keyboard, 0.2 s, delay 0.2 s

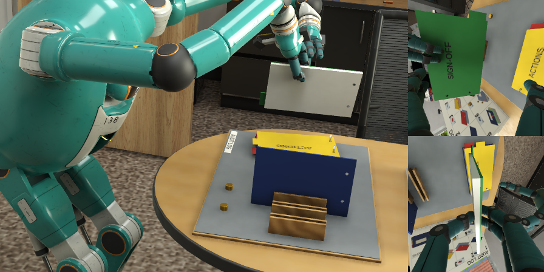R 265 505 1538, 40 84 37, 6 -43 90, 1, tips 0 -9 145, 12 9 146, -12 10 146. L 303 545 1642, -3 60 -80, 2 80 60, 126, tips 0 90 135, 12 -89 137, -12 -89 137. Base. Camera 1521, 3 40 91, 100 -6 0

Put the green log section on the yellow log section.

R> d1 f3 w5 i1 x1 L> r1
